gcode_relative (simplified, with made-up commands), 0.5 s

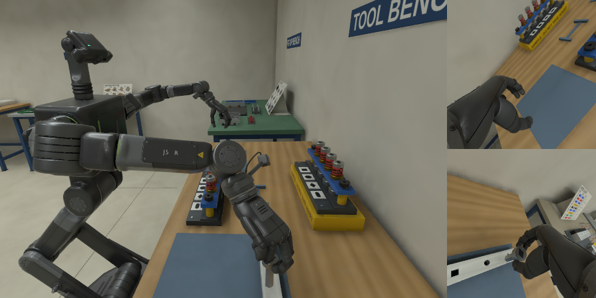R 639 -456 970, 0 0 -100, 74 -67 0, 26, tips 16 26 124, 24 67 125, 7 67 125, -10 43 56, -22 41 51. L 456 417 1022, 0 0 -100, -96 29 0, 50, tips 15 -14 124, 24 -80 125, 6 -80 125, -10 -40 66, -21 -39 60. Base. Camera 591 -853 1359, -9 93 -35, 100 8 -4

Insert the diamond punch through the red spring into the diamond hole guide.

T1 G91 G1 X-41.5 Y103.8 Z30.0 A0.0 B0.1 C18.6 S11.2
T2 G91 G1 X-0.4 Y0.2 Z0.1 A0.0 B0.0 C0.0 S50.2
